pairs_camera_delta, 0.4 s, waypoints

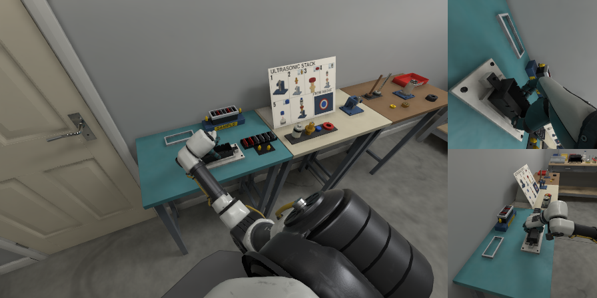R -36 9 809, 45 46 76, -38 -67 63, 49, tips 15 13 124, 24 78 125, 7 78 125, -10 42 56, -22 42 51. Base. Head -41 47. Camera 653, 0 -68 -73

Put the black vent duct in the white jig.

position x=+0 y=-18 z=-19 grip=+19 thumb thumb_x=+0 thumb_y=-9 thumb_z=+0 index index_x=+0 index_y=+10 index_z=+0 middle middle_x=+0 middle_y=+11 middle_z=+0 ring ring_x=+0 ring_y=-1 ring_z=+6 little little_x=+1 little_y=-2 little_z=+4 | base forward=+0 left=+0 turn_left=+0.0
